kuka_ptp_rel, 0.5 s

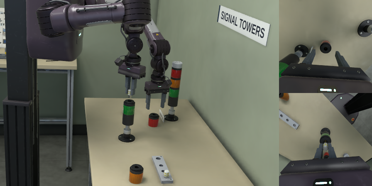R joints 104 15 -110 115 -70 5 132, 359 -14 984, 0 0 -100, -83 56 0, 16. L joints 95 27 -128 92 -54 3 -90, 481 151 862, 0 -1 -100, -90 -44 0, 68. Torso joints 799. Base. Camera 382 -1548 1538, 1 94 -34, 100 2 8

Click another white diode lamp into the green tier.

R: PTP_REL {A1 -2.18, A2 -0.63, A3 -1.66, A4 -1.21, A5 1.24, A6 -2.40, A7 -0.78}
R: GRIP(0.4)
